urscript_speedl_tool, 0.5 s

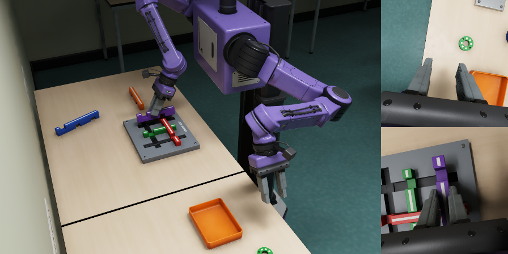R -165 860 1372, -43 88 -18, -39 0 92, 19. L 207 802 833, 16 91 -39, -92 0 -38, 42. Base. Camera 936, -1 57 82, 100 3 0

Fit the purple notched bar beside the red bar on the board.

speedl(in_tool([-0.009, 0.000, 0.016, 0.00, 0.00, 0.01]), a=5) # right
rq_move(254) # right
speedl(in_tool([0.000, 0.000, 0.000, 0.00, 0.00, 0.00]), a=5) # left
rq_move(141) # left
set_base([0.000, 0.000, 0.000])
